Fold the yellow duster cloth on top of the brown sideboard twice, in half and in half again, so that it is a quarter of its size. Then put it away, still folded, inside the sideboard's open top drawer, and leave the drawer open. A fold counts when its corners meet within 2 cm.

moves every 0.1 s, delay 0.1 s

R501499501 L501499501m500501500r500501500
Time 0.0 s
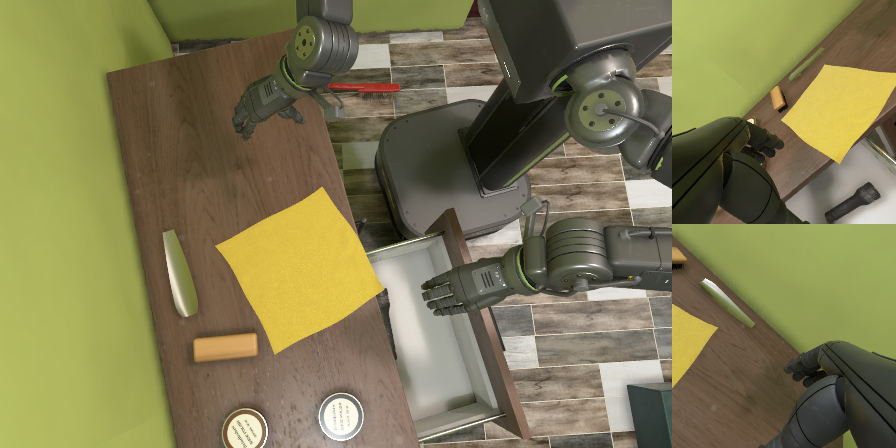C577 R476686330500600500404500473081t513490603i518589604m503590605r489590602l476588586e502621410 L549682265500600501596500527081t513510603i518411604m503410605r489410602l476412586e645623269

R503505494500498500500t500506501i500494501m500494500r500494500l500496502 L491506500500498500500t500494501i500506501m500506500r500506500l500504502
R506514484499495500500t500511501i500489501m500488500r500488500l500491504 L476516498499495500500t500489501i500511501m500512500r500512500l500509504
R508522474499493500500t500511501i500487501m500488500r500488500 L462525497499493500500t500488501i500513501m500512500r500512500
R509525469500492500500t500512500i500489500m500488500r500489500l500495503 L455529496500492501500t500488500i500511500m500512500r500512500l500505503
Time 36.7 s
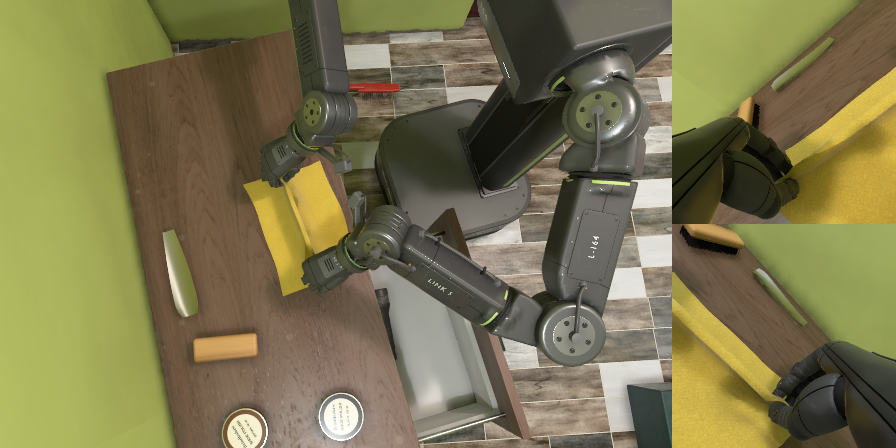C577 R478716317499600499409498459000t513536603i518549605m503548605r490543602l477545592e496656402 L496716274498600499591503541000t513464602i517452605m503453604r490455602l476454592e586678249

R495468499e502474495 L494469499500503498500e489478496
R488461496500502499500 L488461496500502498500e485473496
R480462494m500497499 L480462493e479475499
R470466490500501499500 L470467490501501499500e472477503
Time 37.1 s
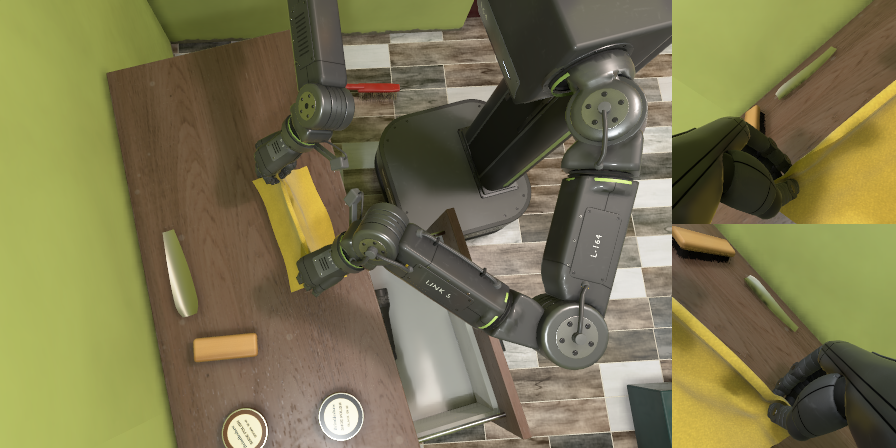C577 R476707316499600500408500461000t514536603i518548605m504547605r490542602l477544592e496649401 L494707273500600500592500539000t513464602i517452605m503453604r490455602l476454592e583672247

R462474487 L462474487e468479506
R457482484 L457481485e465481509
R460489486 L461487486499500501500e470483509
R475494492 L475493491
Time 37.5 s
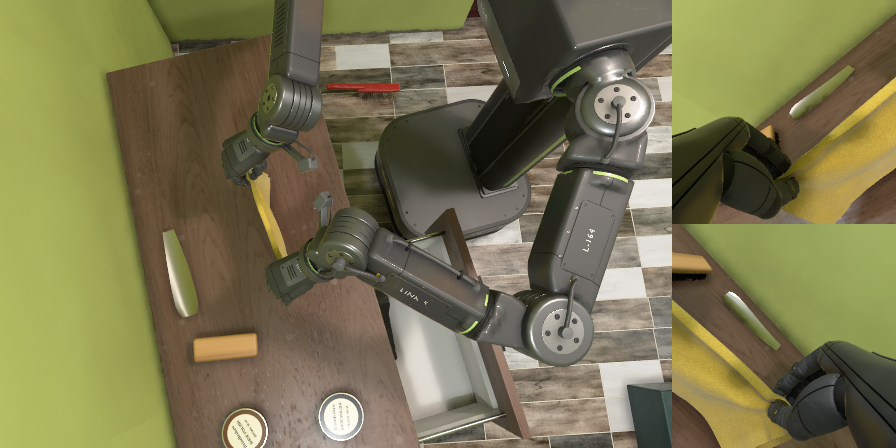C577 R461697310501600501408501462000t514536603i518548605m504547605r490542602l477544592e499647393 L479697267501600501592498538000t513464602i517452605m503453604r490455602l476454592e570662250

R490497498
hold
hold
hold
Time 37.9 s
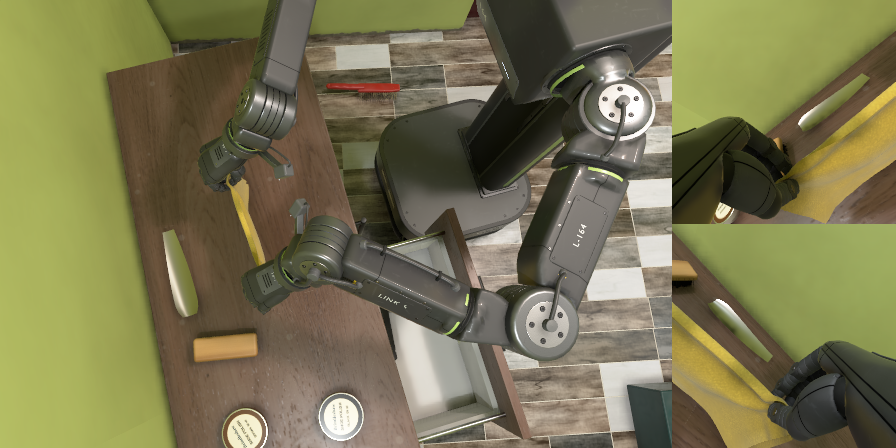C577 R457696309501600501408501462000t514536603i518548605m504547605r490542602l477544592e500647391 L475696265501600500592499538000t513464602i517452605m503453604r490455602l476454592e568661250

hold
hold
R501500502
hold
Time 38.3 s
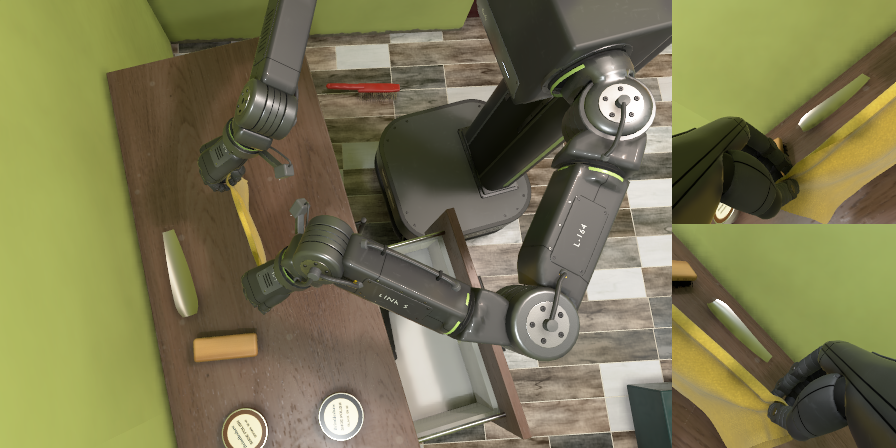C577 R457696309500600500408501462000t514536603i518548605m504547605r490542602l477544592e500647391 L475696265500600500592500538000t513464602i517452605m503453604r490455602l476454592e568661251

hold
L500500501
hold
hold
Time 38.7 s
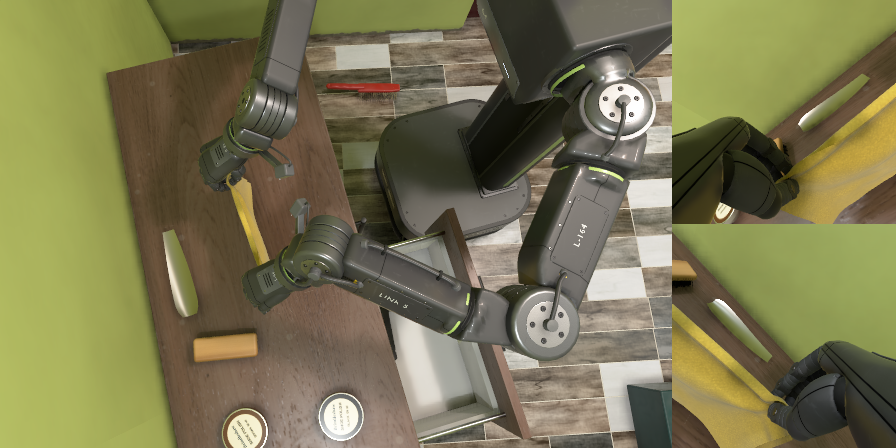C577 R457696309500600500408500462000t514536603i518548605m504547605r490542602l477544592e500647391 L475696265500600500592500538000t513464602i517452605m503453604r490455602l476454592e568661250

L501499502
R503506502499500502500e498511502 L504506503500500502500
R507519504498500504500e495519507 L508518505499500504500
R515529507497500507500e493520513 L516529508498499506500
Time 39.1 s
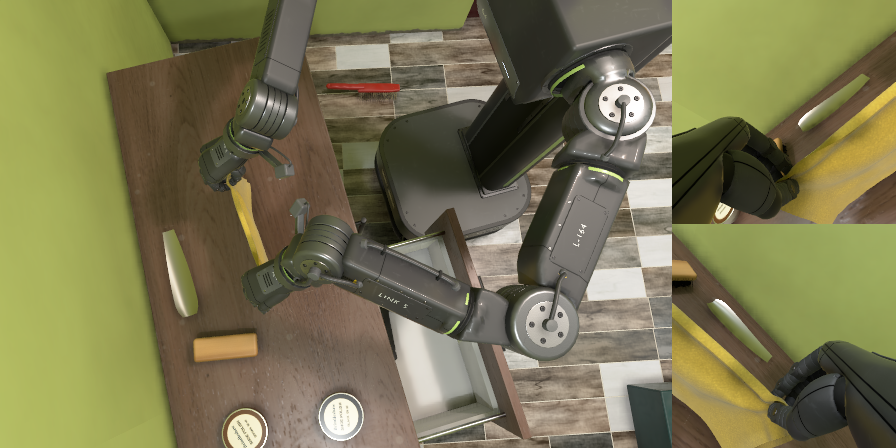C577 R457697309500600500408500462000t514536603i518548605m504547605r490542602l477544592e500648392 L475697266500600500592500538000t513464602i517452605m503453604r490455602l476454592e568662250

R525532511496500508500 L525532511497499508500
R533531515496500508500 L533531514496500508500
R537529516496500508500 L536528516496500508500
R537528516497500508500 L537527516497500508500
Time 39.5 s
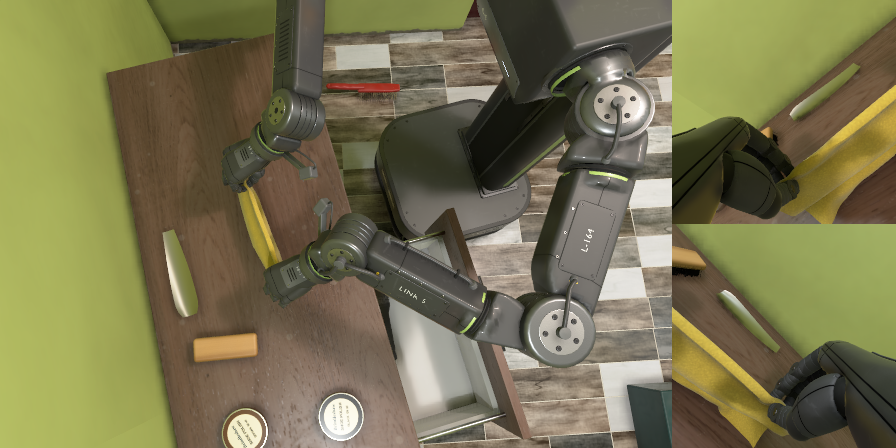C577 R464707312491599496408490462000t514536603i518548605m504547605r490542602l477544592e497654398 L482708269491600496592510539000t513464602i517452605m503453604r490455602l476454592e577666248

R536527516497500508500 L536527516497500508500
R534524515497500507500e500498500 L533525515497501508500
R531521514497500506500e501489495 L531521514497501507500
R527516512498500505500e502487492 L528516513498500505500
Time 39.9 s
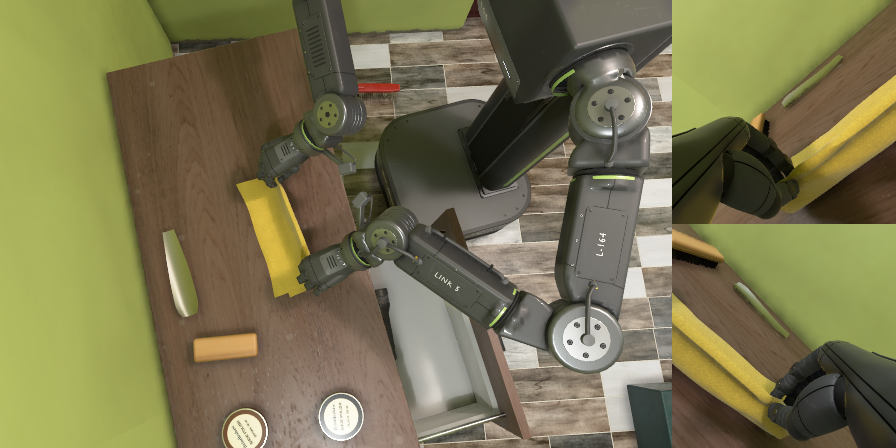C577 R476717317480598492410479463000t514536603i518548605m504547605r490542602l477544592e496657402 L494717274481598492590521538000t513464602i517452605m503453604r490455602l476454592e588669246

R525513511499500504500e503489490 L525513512499500504500
R518509509499500503500e503491491 L518509509499500503500
R510504506 L510505505
R504502503
